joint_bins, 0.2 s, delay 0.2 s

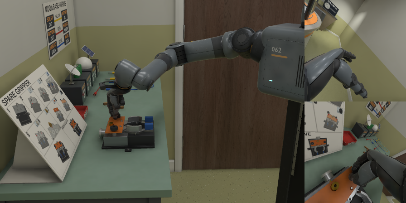R joints 31 73 -35 101 50 -113 132, 518 -498 898, 1 -1 -100, -30 -95 0, 13, tips 23 32 122, 24 57 123, 6 64 124, -14 42 56. L joints -31 44 44 144 -116 43 -90, 447 283 1120, 71 -68 -21, -69 -73 3, 96, tips 17 13 122, 29 -106 123, 6 -107 125, -18 -107 121. Torso joints 605. Camera 1202 530 1396, -61 -72 -34, -76 65 -2

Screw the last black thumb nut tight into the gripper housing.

132 128 122 126 130 129 131 0 126 129 127 128 128 128 128 131 130 128 128 128 128 128 127 128 127 127 128 255 128 128 128 128 128 128 128 128 128 128 128 128 129
